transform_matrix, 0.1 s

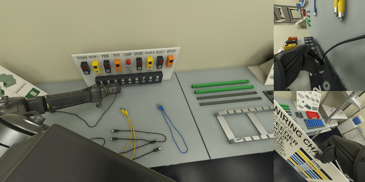R 288 -727 1273, -16 11 -98, 83 -52 -19, 0, tips 12 34 104, 17 43 105, 4 43 104, -11 41 102, -23 41 92. L 496 329 908, 65 36 -67, -49 87 0, 3, tips 12 -28 104, 13 -48 106, 6 -38 53, -8 -36 47, -18 -35 43. Base. Head 23 54. Camera 119 26 1533, 53 23 -81, 39 -92 0
right matrix: 0.530 0.833 -0.159 0.288 0.848 -0.519 0.108 -0.727 0.008 -0.192 -0.981 1.273; gripper: 0.000; thumb: 0.012 0.034 0.104; index: 0.017 0.043 0.105; middle: 0.004 0.043 0.104; ring: -0.011 0.041 0.102; little: -0.023 0.041 0.092
left matrix: -0.587 -0.488 0.646 0.496 -0.331 0.873 0.358 0.329 -0.739 -0.004 -0.674 0.908; gripper: 0.003; thumb: 0.012 -0.028 0.104; index: 0.013 -0.048 0.106; middle: 0.006 -0.038 0.053; ring: -0.008 -0.036 0.047; little: -0.018 -0.035 0.043
base: 0.000 0.000 0.000
head: 0.400 0.951

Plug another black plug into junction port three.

right matrix: 0.530 0.833 -0.158 0.288 0.848 -0.519 0.108 -0.726 0.008 -0.192 -0.981 1.274; thumb: 0.014 0.063 0.087; index: 0.016 0.022 0.093; middle: 0.004 0.035 0.099; ring: -0.010 0.038 0.100
left matrix: -0.587 -0.488 0.646 0.501 -0.331 0.873 0.358 0.332 -0.739 -0.004 -0.674 0.908; gripper: 0.000; thumb: 0.013 -0.042 0.100; index: 0.016 -0.034 0.101
